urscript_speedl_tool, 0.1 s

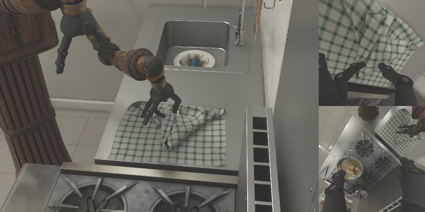R -236 642 984, 0 100 0, 80 0 60, 126, tips 0 -75 145, 23 74 147, 0 74 147, -23 74 147. L -12 1104 1277, 21 98 3, 95 -21 24, 30, tips 0 24 145, 23 -103 129, 0 -23 147, -23 -102 129. Camera 1225, -3 64 77, 100 4 0

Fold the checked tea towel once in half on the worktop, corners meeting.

speedl(in_tool([0.000, 0.000, 0.000, 0.00, 0.00, 0.00]), a=5) # right
rq_move(0) # right
set_thumb([0.000, 0.000, 0.000]) # right
set_index([0.000, 0.000, 0.000]) # right
set_middle([0.000, 0.000, 0.000]) # right
set_ring([0.000, 0.000, 0.000]) # right
speedl(in_tool([0.035, 0.017, 0.005, 0.16, -0.02, -0.56]), a=5) # left
rq_move(193) # left
set_thumb([0.000, 0.000, 0.000]) # left
set_index([0.000, 0.000, 0.000]) # left
set_middle([0.000, 0.000, 0.000]) # left
set_ring([0.000, 0.000, 0.000]) # left
